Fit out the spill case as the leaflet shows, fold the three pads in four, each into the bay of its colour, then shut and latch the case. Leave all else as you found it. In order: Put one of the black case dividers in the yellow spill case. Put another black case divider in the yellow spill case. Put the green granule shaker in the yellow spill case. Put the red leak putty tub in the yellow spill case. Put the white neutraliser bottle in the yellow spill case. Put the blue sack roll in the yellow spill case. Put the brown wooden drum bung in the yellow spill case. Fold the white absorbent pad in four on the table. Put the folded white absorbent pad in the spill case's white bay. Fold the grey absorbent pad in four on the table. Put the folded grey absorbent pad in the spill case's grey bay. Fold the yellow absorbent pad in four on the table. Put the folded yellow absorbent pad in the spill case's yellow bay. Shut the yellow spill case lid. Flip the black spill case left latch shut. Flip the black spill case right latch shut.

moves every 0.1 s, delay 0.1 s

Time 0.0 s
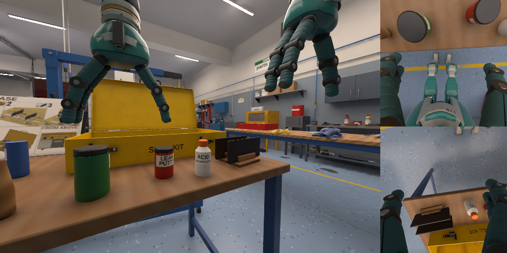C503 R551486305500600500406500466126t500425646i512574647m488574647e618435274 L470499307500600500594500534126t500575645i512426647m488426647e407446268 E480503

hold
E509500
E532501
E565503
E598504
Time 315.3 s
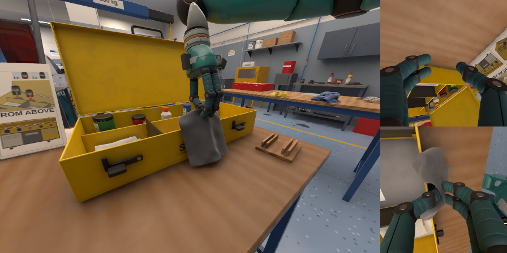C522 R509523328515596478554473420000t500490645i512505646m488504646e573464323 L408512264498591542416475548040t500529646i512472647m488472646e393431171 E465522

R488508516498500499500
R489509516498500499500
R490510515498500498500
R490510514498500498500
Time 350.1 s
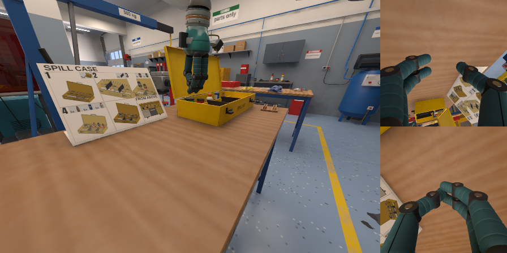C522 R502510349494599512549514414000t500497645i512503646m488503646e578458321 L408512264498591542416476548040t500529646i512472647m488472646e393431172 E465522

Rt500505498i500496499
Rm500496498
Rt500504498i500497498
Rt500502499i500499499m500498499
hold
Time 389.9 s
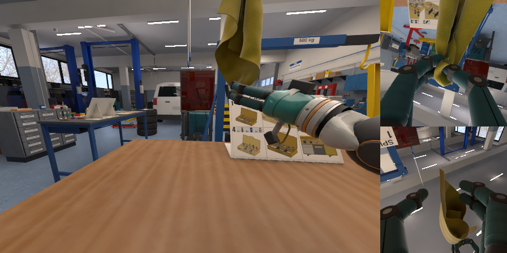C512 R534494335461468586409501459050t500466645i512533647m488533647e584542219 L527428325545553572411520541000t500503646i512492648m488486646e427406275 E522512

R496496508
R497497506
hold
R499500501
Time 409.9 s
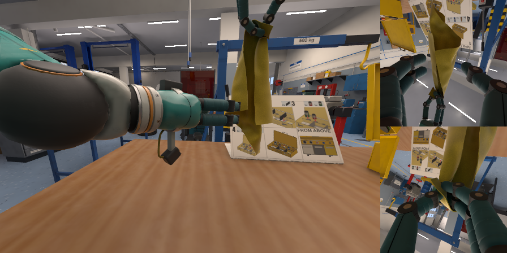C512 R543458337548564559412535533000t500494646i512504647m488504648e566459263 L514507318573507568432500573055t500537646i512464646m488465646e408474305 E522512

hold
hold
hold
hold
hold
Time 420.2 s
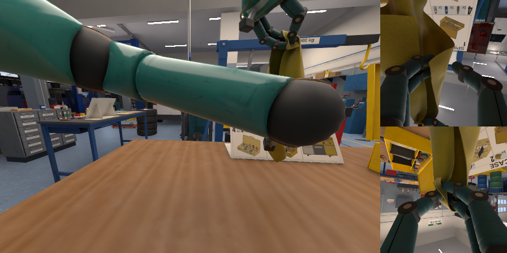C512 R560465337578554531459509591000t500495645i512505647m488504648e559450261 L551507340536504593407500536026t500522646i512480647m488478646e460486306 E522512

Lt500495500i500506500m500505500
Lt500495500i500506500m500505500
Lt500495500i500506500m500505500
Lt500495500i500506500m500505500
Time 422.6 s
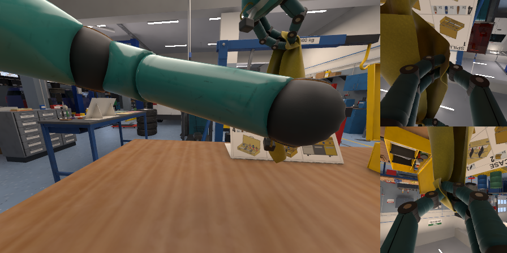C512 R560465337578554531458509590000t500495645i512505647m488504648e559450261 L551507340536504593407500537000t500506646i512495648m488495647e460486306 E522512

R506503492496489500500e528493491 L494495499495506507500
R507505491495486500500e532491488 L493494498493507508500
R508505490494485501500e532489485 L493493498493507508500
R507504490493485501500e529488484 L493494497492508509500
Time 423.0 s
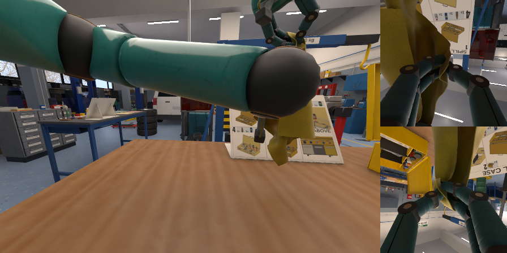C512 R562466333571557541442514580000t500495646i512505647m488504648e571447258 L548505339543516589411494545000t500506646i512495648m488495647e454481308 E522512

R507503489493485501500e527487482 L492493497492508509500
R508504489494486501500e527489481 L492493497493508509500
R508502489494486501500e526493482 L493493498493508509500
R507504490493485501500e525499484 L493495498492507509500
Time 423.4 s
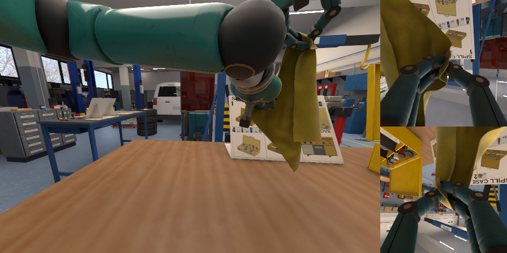C512 R565468329562561550428520566000t500495646i512504647m488504648e583442250 L545503338550530582417488555000t500506646i512495648m488495647e445472310 E522512

R507504491494485501500 L493494497492507509500
R507503490494485501500 L493492497493508509500
R507505490493485501500 L493494498492508509500
R507505491494485501500 L494493498492507509500
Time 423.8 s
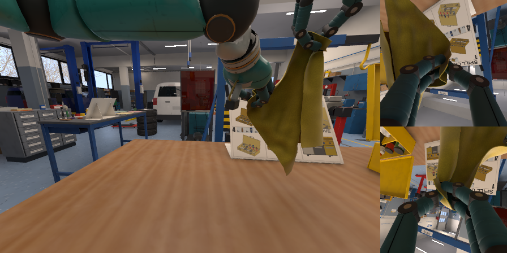C512 R568470324547567557413525543000t500495646i512504646m488504648e594442243 L542500336553548570427483567000t500506646i512495648m488495647e438464310 E522512

R508506493494485501500 L494492498493507509500
R507506494494485501500 L494493498493508509500
R505506493494485499500 L495494497494508509500
R504505493494486498500 L496494497496509509500
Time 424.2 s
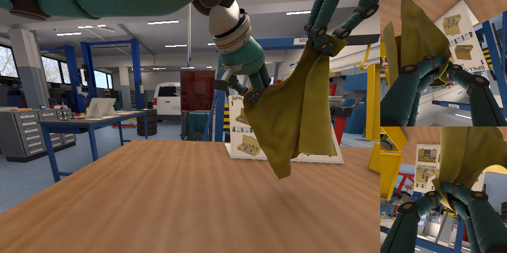C512 R570473321533573560406527519000t500495646i512503646m488504648e603444235 L539498335553562558438482576000t500506646i512495648m488496646e434456308 E522512

R505505493494486498500 L496495496498510509500
R505506493494485497500 L496496497500510509500
R505506493494485496500 L497496497500510509500
R505506493494485496500 L497495497500510509500
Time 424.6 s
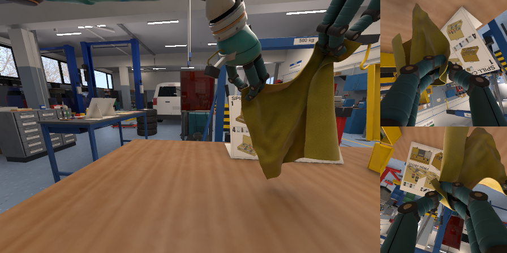C512 R572475318523577559405532495000t500495646i512503646m488504648e608446230 L538496333552570548453476585000t500506646i512496648m488496646e432452307 E522512

R504506494494486497500 L497496497500510509500
R503507494494486497500 L497497497500510509500
R504507494494485496500 L497496497500510509500
R504507494494485496500 L497496497500510509500
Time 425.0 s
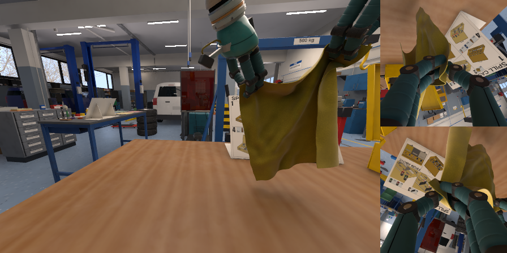C512 R573478315515581556410535474000t500495646i512502646m488504648e611448226 L536495331549576541468471590000t500506646i512496647m488496646e432449306 E522512

R504507494494485497500 L498496496500511509500
R504507494494486497500 L499496496501511510500
R504507494494486496500 L500495496501510509500
R504508494494485496500 L499495496500510509500e508492497
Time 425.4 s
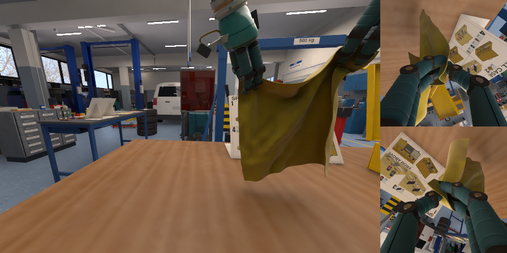C512 R575481312507585552420536451000t500495646i512502646m488504648e614450224 L535493329544583534488468594000t500506646i512496647m488496646e435447305 E522512

R505508494494485497500 L498496497500510509500
R504507493495485497500 L498496497500510509500
R504507493495485496500 L498496496500510510500
R504507494494486496500 L498495496501510509500
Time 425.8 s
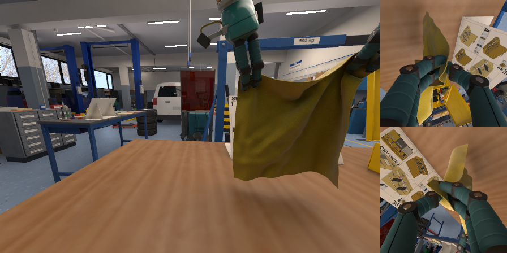C512 R577485309501589545436535432000t500495645i512502645m488504648e615452222 L534491328537588528507467594000t500506646i512496647m488496646e438444304 E522512

R504507496494487497500 L498496497501509508500
R502506497495488497500i500491496 L498497497500508508500
R502504497497491497500 L498497498500507506500
R502502497498494498500 L498497499500505504500
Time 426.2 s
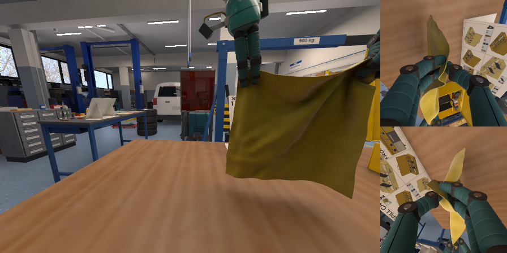C512 R578488307497593537455532417000t500495645i512501645m488504648e615453222 L533489326528593524526469591000t500506646i512496647m488496646e442443303 E522512

R501501498498497499500
R500501499499499500500
L500500500
hold
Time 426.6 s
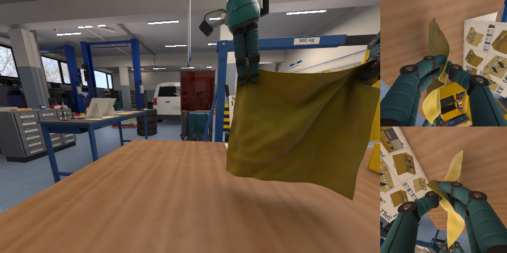C512 R579489306497594535459530414000t500495645i512501645m488504648e616454223 L533489325527594523530470590000t500506646i512496647m488496646e443442303 E522512

hold
E492505
E468520
E437539
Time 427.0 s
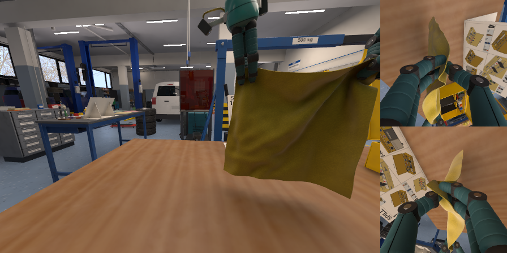C512 R578489307496594535459530414000t500495645i512501645m488504648e616454223 L532489326527594523529470591000t500506646i512496647m488496646e443442303 E521512

E411554
E402558
E415550
E446533
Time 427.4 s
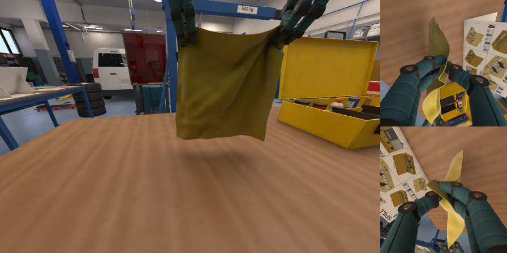C525 R543483330484594531494530405000t500495645i512501645m488504648e609448266 L493483331516594531494469595000t500506646i512496647m488496646e418437276 E500525

hold
hold
hold
hold
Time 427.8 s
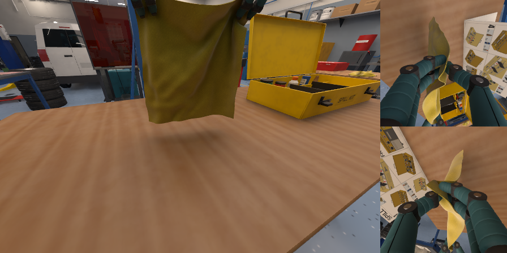C530 R529481335480594529506530405000t500495645i512501645m488504648e602446281 L479481329512594533481470593000t500506646i512496647m488496646e412435265 E492530

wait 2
R501503498499499498500 L500503498498500501500
R503507496497499495500 L500506495497501501500
R504509495496499493500 L499510494495501502500
R504510493495499492500 L499512492493501502500
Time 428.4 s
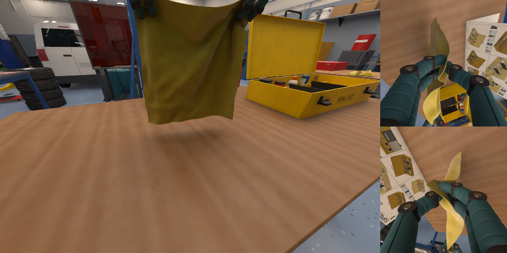C530 R529483334483595526509528404000t500495645i512501645m488504648e601446281 L479483328511594531482472594000t500506646i512496647m488496646e413435266 E492530

R504511492494499491500 L500514490493501502500
R504512492494499490500 L499513490493501503500
R503512490495500492500 L500512489494501502500
R503513487496500495500 L501512487495501501500e499501500
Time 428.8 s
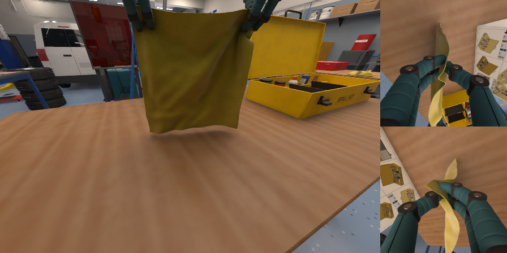C530 R531487331494598519512520403000t500495646i512501645m488504648e598446283 L479488324509597522484480597000t500506646i512496647m488496646e414437267 E492530

R503512485496500497500 L501511486495501500500
R503510486496500497500 L502510485495500500500
R502510486496500497500 L502510485496500500500
R501511484496500497500 L502510485496501500500
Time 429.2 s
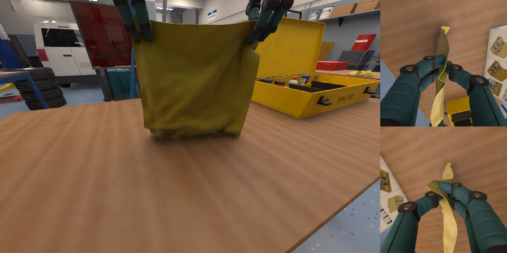C530 R533493324502599512514512402000t500495646i512501645m488504648e598447284 L479493317507599513485488598000t500506646i512496647m488496646e413438267 E492530

R502512484496500497500e502500500 L501510485495501500500
R503513485496500497500e502501499 L501511485495500500500
R503514485496500498500e503504499 L501514485496500500500
R503515485496500499500 L502515485496500499500
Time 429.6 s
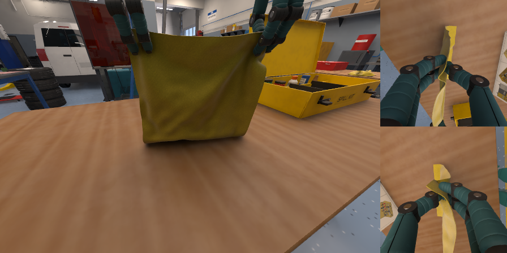C530 R534498317506600506514505401000t500495646i512501645m488504648e599448284 L480498310507600506486495599000t500506646i512496647m488496646e412440268 E492530

R503520485495501499500 L501520485495500499500
R501518487496501499500 L502518487496501500500
R502517487496500499500 L502518488496501500500
R503518486496500499500 L502519488496500499500e498506501
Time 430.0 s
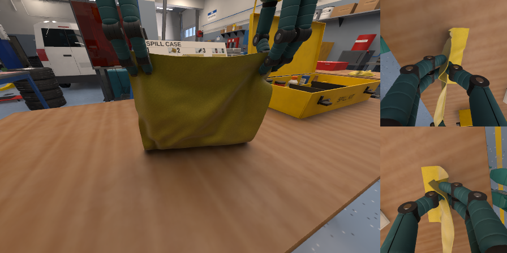C530 R535506311508600500513499401000t500495646i512501645m488504648e600451283 L481506304508600500486501599000t500506646i512496647m488496646e410444268 E492530

R503518487496500499500 L502518487496500499500
R502518487496500499500 L502517487496500500500
R502518487496500499500 L502518486496501500500
R501517487496500499500 L502519486496501499500
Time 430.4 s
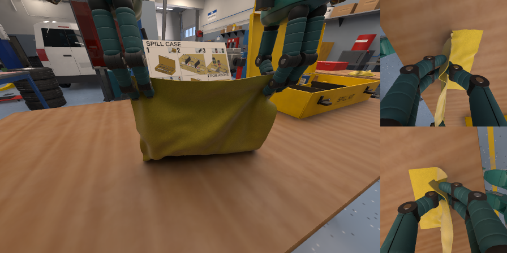C530 R536514305509599495513493401000t500494646i512501645m488504648e602455284 L482514298509599494487507599000t500506646i512496647m488496646e409447269 E492530

R501516487496501500500 L502517487496500499500
R501515488496501500500 L501515489497500499500
R502511491497500499500 L501512491498500500500
R501508494 L500508494498500500500
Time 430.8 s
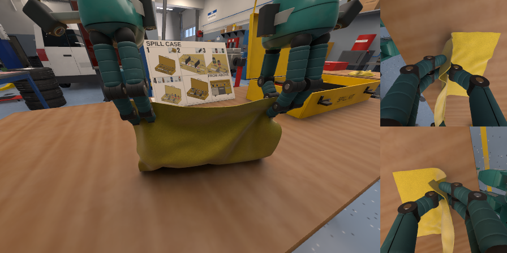C530 R537521299510599489512488402000t500494646i512501645m488504648e603459284 L482521292510599489488512598000t500506646i512496647m488496646e408452269 E492530

L500504497
hold
hold
R500500500
hold
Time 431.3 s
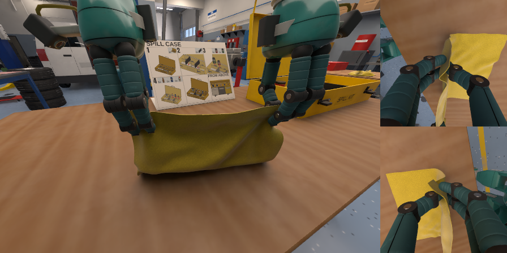C530 R537523297511599488512486402000t500494646i512501645m488504648e603460284 L482524290510599487488514598000t500506646i512496647m488496646e408453269 E492530

R500502503499500500500 L499501502
R499504507 L498504506
R498506511 L497507511499500501500
R497507514499500499500e492502505 L497508514498500501500
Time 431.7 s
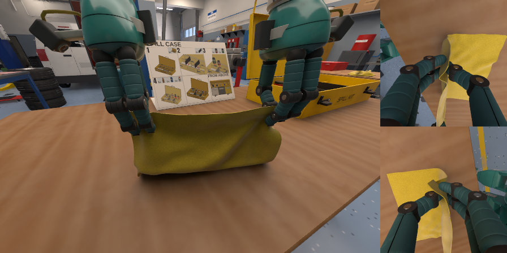C530 R537524299511599487512485402000t500494646i512501645m488504648e602461284 L482524292510599487488514598000t500506646i512496647m488496646e408454270 E492530

R497509516498500499500e491502506 L497508515
R497509516 L496508515499500500500e505504503
R497510515499500500500 L496509515e506504503
R497511515 L496510515499501500500
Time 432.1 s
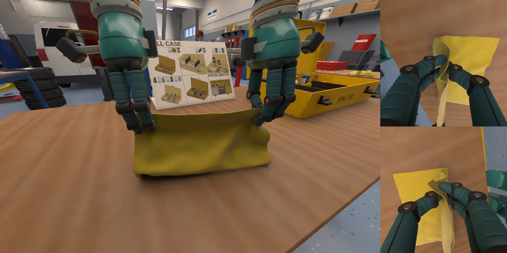C530 R536527305512598484512483402000t500494646i512501645m488504648e598462286 L480528298509598485487517598000t500506646i512496647m488496646e410456271 E492530

R498514514499501500500 L496513514
R497514513 L497512514499500501500
R498513513499500501500 L497512513
R498514513 L496512512499500501500
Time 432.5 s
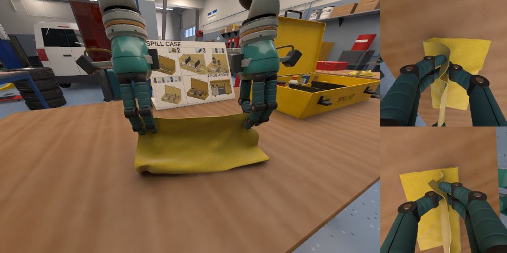C530 R534534312511598482511481402000t500494646i512501645m488504648e594466288 L479534305509598482488518598000t500506646i512496647m488496646e413460273 E492530

R499514514499500500500 L497513512
R498513514499500500500 L498514512499500500500
R498513512 L498514511
R498514511499500501500 L498512509499500501500
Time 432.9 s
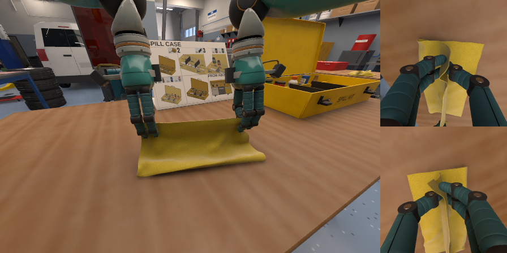C530 R533540318510598481512479403000t500494646i512501645m488504648e590470290 L478540310508598481488520597000t500506646i512496647m488496646e417465274 E492530

R499513510 L500511508
R499512509 L500511509
R499511509500500500500 L499511509500500501500
R499509508499500501500 L498510508499500501500
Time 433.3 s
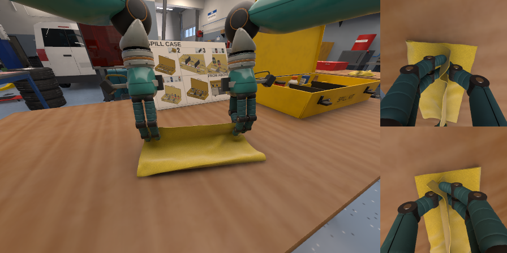C530 R533546323509597479512478403000t500494646i512501645m488504648e587474291 L477545314507598480488521597000t500506646i512496647m488496646e420469276 E492530

R500507506 L499508506
R500505503 L499505504
R500503501 L499503502
hold
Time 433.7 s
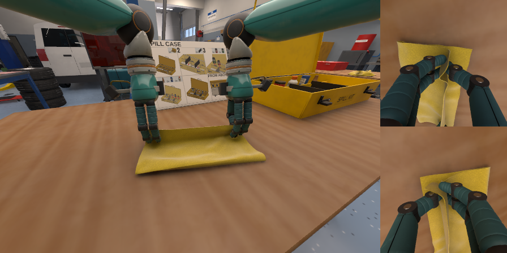C530 R533548325508597478512478403000t500494646i512501645m488504648e585476292 L477547316506597479488522597000t500506646i512496647m488496646e423472276 E492530

hold
R501500501502500501500 L500500501502500501500e501495501
R501500503504500501500t500511494i500497498m500490494 L500500503503500501500t500488493i500509495m500506496
R501500504506500502500t500495498i500511501m500506498 L500499504505499501500t500504498i500493499m500492500
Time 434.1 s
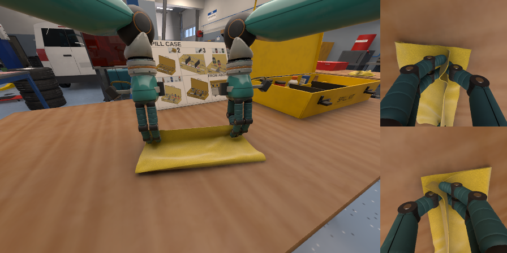C530 R533548325508598481512480403000t500494646i512501645m488504648e585476291 L477548317506598481488520597000t500506646i512496647m488496646e423471276 E492530

R500500505507499502500t500480500i500523502m500519499 L499500505506499501500t500519499i500479500m500479500
R500499507508500502500t500477500i500525502m500521499 L499499505506500501500t500522500i500477500m500477501
R499500510508500502500t500481501i500520501m500520500 L499500505506500500500t500518501i500481501
R499501512508500503500t500492500m500511500 L499500506506500500500i500491500
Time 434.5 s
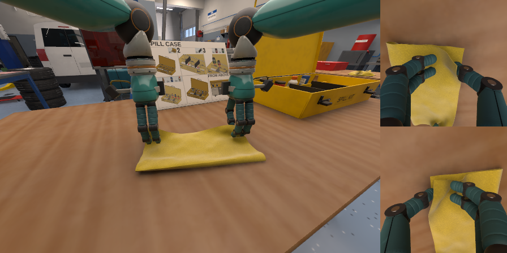C530 R533548328505600492513491401029t500476645i512522646m488521647e589475290 L476548319505599489487511598030t500524645i512478647m488477646e422469276 E492530

R499501514508500503500i500507500m500505500 L498501508507500501500t500503500m500497500
R499500516509499503500i500502500m500501500e504497499 L498500511507500501500
R498499515509499503500i500499500e503496499 L497500511506500501500
R499493513508500503500 L497501511507500501500
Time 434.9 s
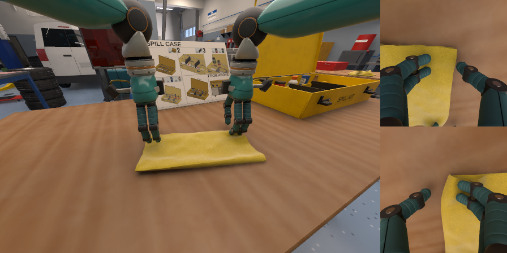C530 R532549334501600503513502401041t500471646i512530646m488528647e591475290 L476548323504600498487503599040t500529646i512472647m488472647e420468276 E492530

R500486510507501504500 L498501511507499501500
R498482504505503504500 L498499511507499500500
R494483498503507503500 L498494511507500500500
R491488493501511502500 L498487508506500499500
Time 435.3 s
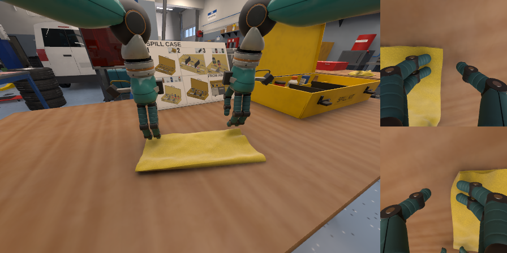C530 R531543338496599514510514401040t500471645i512528646m488528647e594472288 L474548329503600510486491599040t500529646i512472647m488472647e420468275 E492530

R489493489498515501500 L498482503505499498500e490486497
R489496488497517501500 L492479497505498497500e482483493
R489496488498517501500 L486479490504497496500
R489495488498517501500 L480479487504496496500
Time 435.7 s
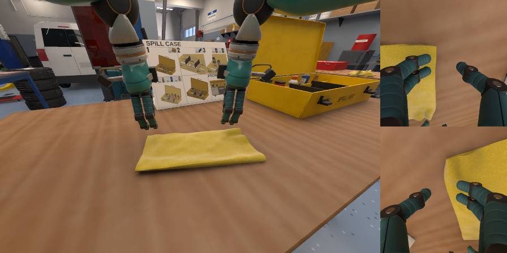C530 R527540334497599513490512401040t500471645i512528646m488528647e593471289 L473541330505598517484484598040t500529646i512472647m488472647e415462274 E492530

R488496487497517501500 L478481485503495496500
R487496487497517501500 L477482485502495495500
R488496487498516501500 L476483485503495495500
R488497488498516501500 L476484484503494495500
